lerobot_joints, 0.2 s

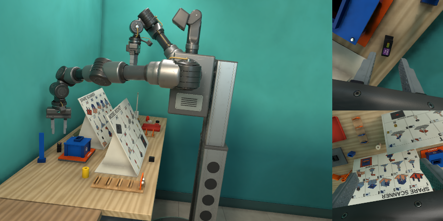R joints 136 27 -88 128 -81 46 -164, 354 -157 449, 0 0 -100, 0 100 0, 110. L joints 88 -12 -126 26 -71 30 65, 664 76 106, 0 -1 -100, 93 37 0, 42. Torso joints 758. Base. Camera 120 1257 546, 2 -97 -23, -99 -4 10
{"right_j1.pos": 135.6, "right_j2.pos": 27.3, "right_j3.pos": -87.5, "right_j4.pos": 128.1, "right_j5.pos": -80.8, "right_j6.pos": 46.0, "right_j7.pos": -164.4, "right_grip.pos": 100, "left_j1.pos": 87.8, "left_j2.pos": -12.4, "left_j3.pos": -125.6, "left_j4.pos": 25.6, "left_j5.pos": -70.7, "left_j6.pos": 30.4, "left_j7.pos": 65.4, "left_grip.pos": 38, "t1.pos": 757.8, "forward.pos": 0.0, "left.pos": 0.0, "turn_left.pos": 0.0}

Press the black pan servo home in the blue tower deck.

{"right_j1.pos": 135.6, "right_j2.pos": 27.3, "right_j3.pos": -87.6, "right_j4.pos": 127.9, "right_j5.pos": -80.9, "right_j6.pos": 46.0, "right_j7.pos": -164.6, "right_grip.pos": 100, "left_j1.pos": 87.8, "left_j2.pos": -12.3, "left_j3.pos": -124.8, "left_j4.pos": 25.3, "left_j5.pos": -71.3, "left_j6.pos": 29.8, "left_j7.pos": 64.8, "left_grip.pos": 38, "t1.pos": 752.0, "forward.pos": 0.0, "left.pos": 0.0, "turn_left.pos": 0.0}
